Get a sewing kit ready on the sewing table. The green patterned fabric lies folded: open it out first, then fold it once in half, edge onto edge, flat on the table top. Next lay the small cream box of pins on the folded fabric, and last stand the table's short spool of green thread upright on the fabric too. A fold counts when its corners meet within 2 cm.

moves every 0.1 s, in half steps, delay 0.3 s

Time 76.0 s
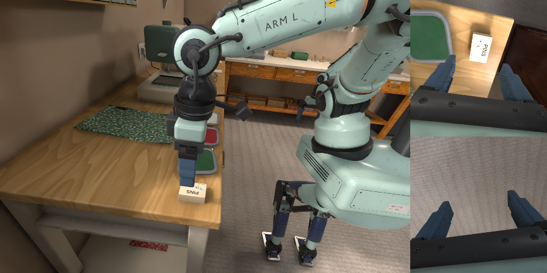C533 R653609480500600500401500511094e670494433 L496568325500600500489500401075e567484325

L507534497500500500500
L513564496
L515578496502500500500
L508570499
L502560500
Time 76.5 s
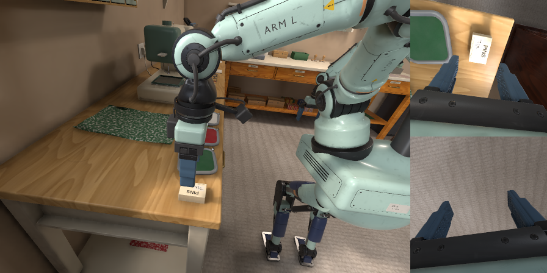C533 R653609480500600500401500511094e670494433 L497571325500600499489499401066e567485325

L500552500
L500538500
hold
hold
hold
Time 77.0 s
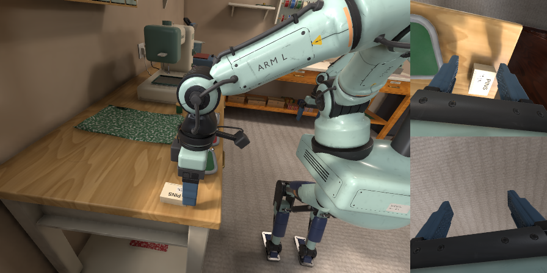C533 R653609480500600500401500511094e670494433 L498583324498600498489498401066e564489322

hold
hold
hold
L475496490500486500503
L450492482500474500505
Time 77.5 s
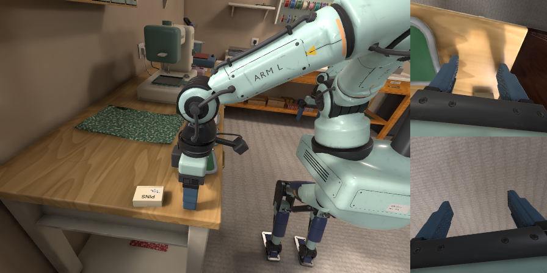C533 R653609480500600500401500511094e670494433 L498586324500600500489500401066e563491321

L430492479500470500500
L426496483500478500500
L429502487500488500500
L432504492
L432506496
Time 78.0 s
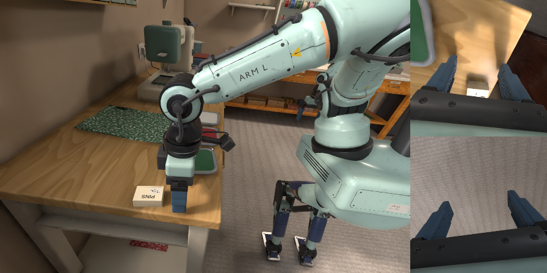C533 R653609480500600500401500511094e670494433 L488585321500600500503500400071e557495322

L436506496
L454504497
L476502498
hold
hold
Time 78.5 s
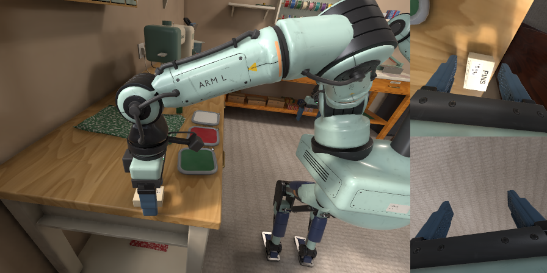C533 R653609480500600500401500511094e670494433 L476586320500600501506501400071e547503324

hold
L500500500500500500460
hold
hold
hold
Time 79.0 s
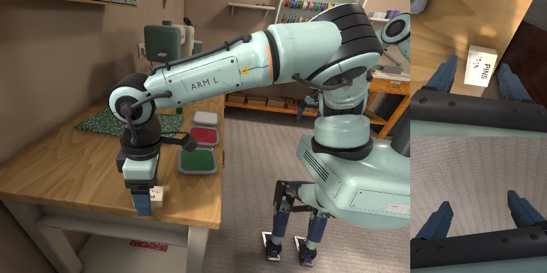C533 R653609480500600500401500511094e670494433 L474586320500600500506500400070e545505325

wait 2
L499468506500500500490
L495438517
L484426550500504500500
L477444583500506500500
L466472614500510500500
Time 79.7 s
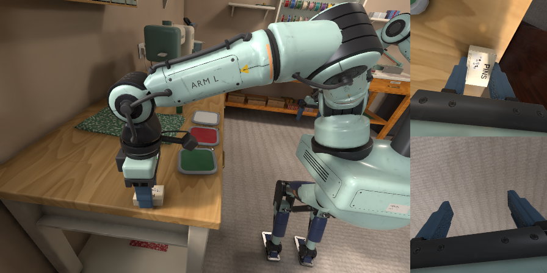C533 R653609480500600500401500511094e670494433 L474584321500600500506500400038e545505325

L462488626500510500500
L462496630500510500500
L464500630500510500500
L464500630500510500500
L464500630500512500500
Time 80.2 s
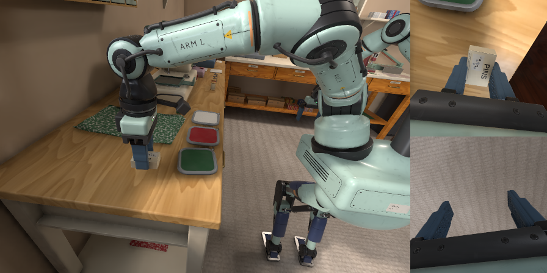C533 R653609480500600500401500511094e670494433 L468575340500600500500500400038e542499334

L462498630500510500500
L462498630500510500500
L462500630500510500500
L462500630500510502500
L462504630500512502500
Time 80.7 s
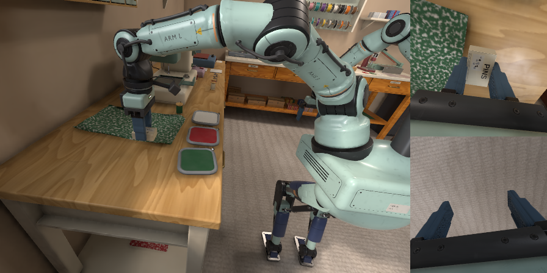C533 R653609480500600500401500511094e670494433 L459575371500600500492500400038e530503351

L465510624500510502500
L470534601500508500500
L479558572500506500500
L488564537
L496550516
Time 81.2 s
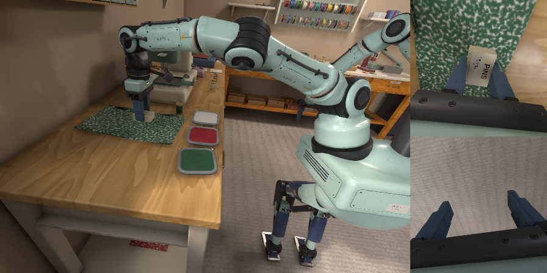C533 R653609480500600500401500511094e670494433 L452576395500600500485500401038e523511367

L497526504
hold
hold
hold
L500500498500500500522
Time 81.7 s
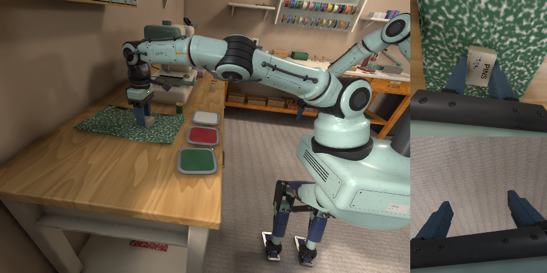C533 R653609480500600500401500511094e670494433 L450586402500600500483500401038e520520375

hold
hold
hold
hold
hold
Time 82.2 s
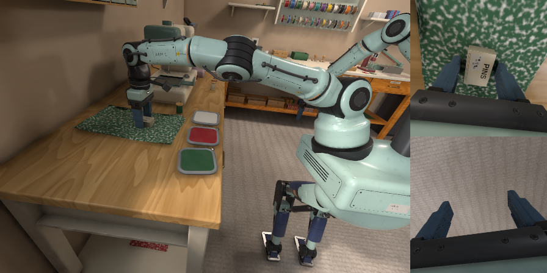C533 R653609480500600500401500511094e670494433 L450586402500600500483500401060e520520375

L500474500
L500450502
L502430502
L509430507500500500497
L528442527
L551456548
L572474570
L581484577500500500496
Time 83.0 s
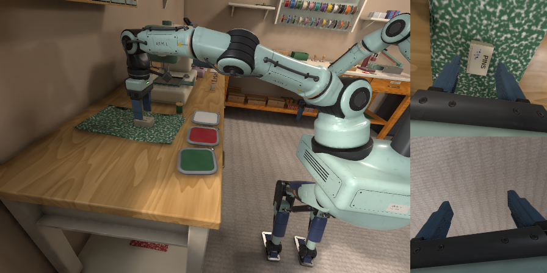C533 R653609480500600500401500511094e670494433 L450576403500600500483500401057e521516376

L585490580
L585492580
L585492580
L582494575
L557496553
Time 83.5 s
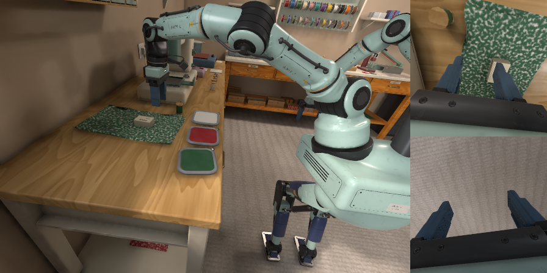C533 R653609480500600500401500511094e669494433 L464570416499600500483500401053e526503374

L530498529500498498497
hold
hold
L498500500500500500500
hold
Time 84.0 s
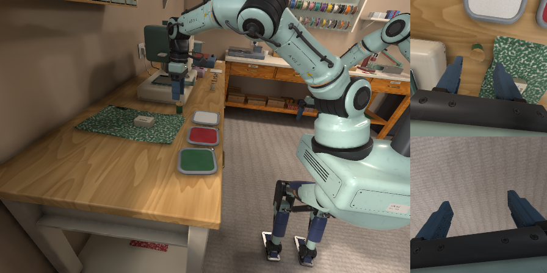C533 R653609480500600500401500511094e669494433 L479569429499600500483500401050e530495377

hold
hold
L504526499500502500496
L506550499
L506564499
L502556500
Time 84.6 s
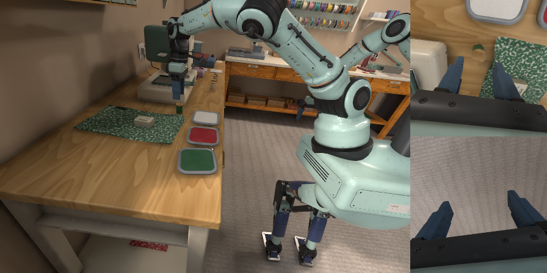C533 R653609480500600500401500511094e670494433 L479569430500600500483500401046e530495377

L500548500
L502542500
L502528502
L500516500
hold
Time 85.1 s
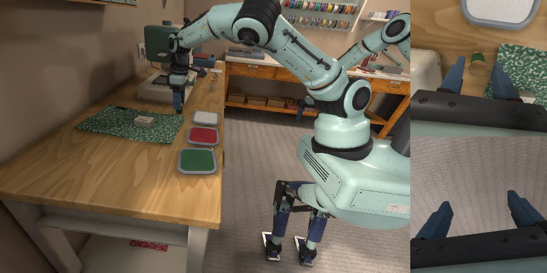C533 R653609480500600500401500511094e670494433 L479580429500600500483500402046e528499377

hold
L500498500
hold
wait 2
L500498500
hold
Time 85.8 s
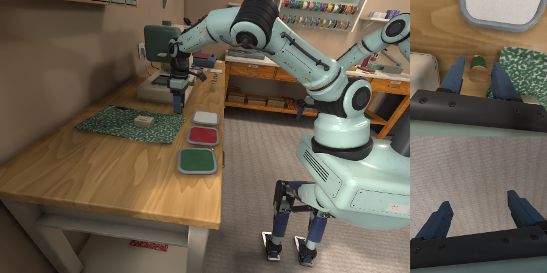C533 R653609480500600500401500511094e670494433 L479583429500600500483500402046e527501377

hold
L500500500500500500475
hold
hold
hold
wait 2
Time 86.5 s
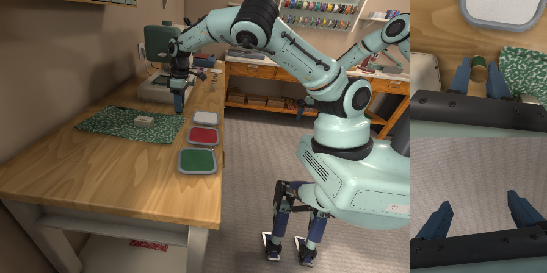C533 R653609480500600500401500511094e670494433 L479583429500600500483500402028e527500377

L500500500500500500490
hold
L500502500
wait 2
L496470489
L490442474
L475432441
L466452408
L455478384
L452498377
L458526394
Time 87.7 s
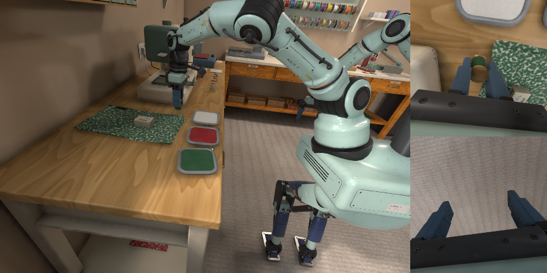C533 R653609480500600500401500511094e670494433 L478576426500600500483500402028e529497374

L468550418
L481556453500498500500
L491548478
L499526496
hold
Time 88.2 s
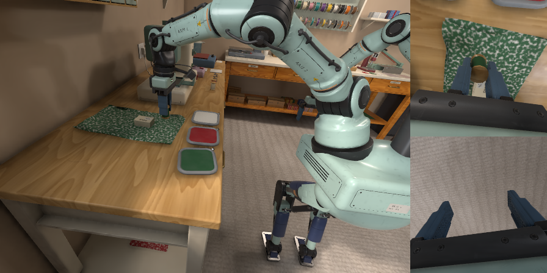C533 R653609480500600500401500511094e670494433 L469576403500600500483500402028e529499363

hold
hold
L500500500500500500522
hold
hold
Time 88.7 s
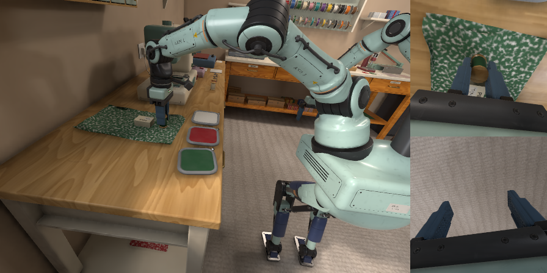C533 R653609480500600500401500511094e670494433 L468583400500600500483500401028e528501361

hold
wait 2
L500474500
L500446500
L500422500
L505416505500500500513
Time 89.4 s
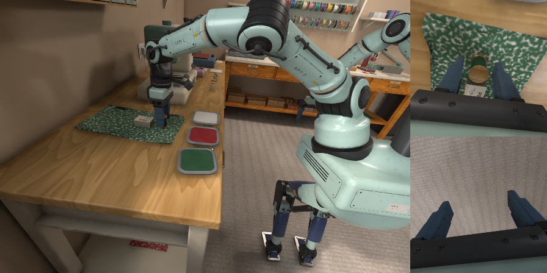C533 R653609480500600500401500511094e670494433 L468582400500600500483500401050e528501361

L514410514501500506500
L526402528504502515517
L539394538505500523500
L548392546504500527516
L549392550504500529500e589410514
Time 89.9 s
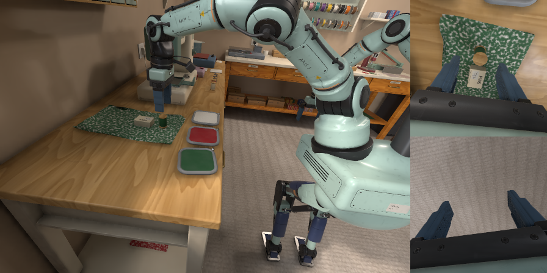C533 R653609480500600500401500511094e670494433 L470564402497600501483500401078e534491362

L547400548504502527500
L533432533
L520466517503500509500
hold
L500500502500500500500
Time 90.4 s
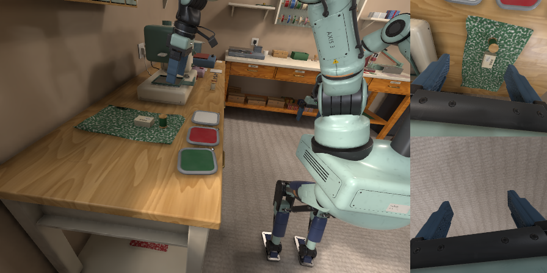C533 R653609480500600500401500511094e669494433 L479543411478597504483500401094e549475364

hold
hold
hold
hold
hold
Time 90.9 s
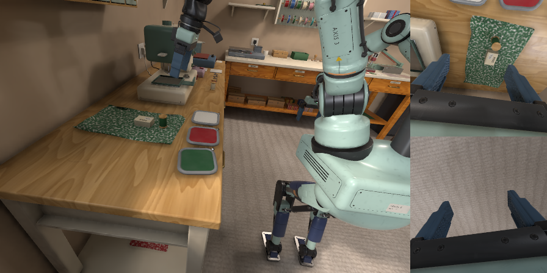C533 R653609480500600500401500511094e670494433 L480541412476597504483500402094e553472365

hold
hold
hold
hold
hold
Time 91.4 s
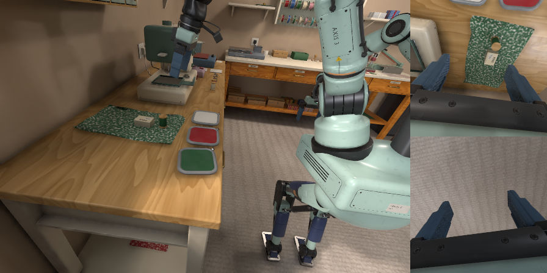C533 R653609480500600500401500511094e670494433 L480541412476597504483500402094e553472365

hold
hold
hold
hold
hold
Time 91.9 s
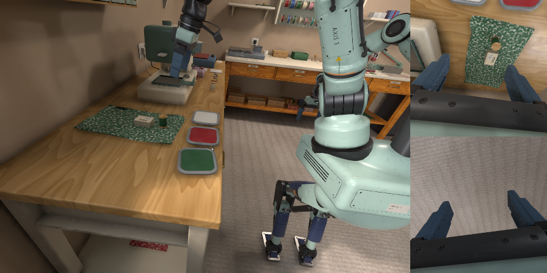C533 R653609480500600500401500511094e670494433 L480541412476597504483500402094e553472365

done
